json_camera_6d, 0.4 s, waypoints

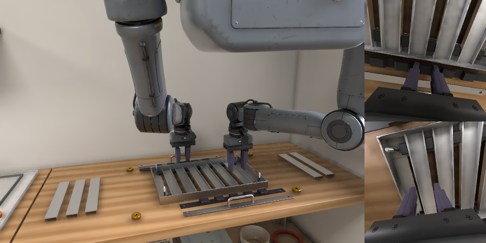R 204 168 984, 3 97 25, -97 9 -22, 40. L 3 163 1083, 3 97 26, -97 9 -22, 28. Base. Camera 458, -3 -97 -26
{"right": {"position": [0.204, 0.168, 0.984], "rotation": [0.234, 0.241, -0.942, -0.972, 0.085, -0.219], "gripper": 0.040}, "left": {"position": [0.003, 0.163, 1.083], "rotation": [0.238, 0.242, -0.940, -0.971, 0.086, -0.224], "gripper": 0.028}, "base": [0.000, 0.000, 0.000]}

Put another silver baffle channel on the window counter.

{"right": {"position": [0.206, 0.186, 0.990], "rotation": [0.236, 0.243, -0.941, -0.971, 0.085, -0.222], "gripper": 0.040}, "left": {"position": [0.003, 0.170, 1.084], "rotation": [0.238, 0.244, -0.940, -0.971, 0.087, -0.223], "gripper": 0.023}, "base": [0.000, 0.000, 0.000]}
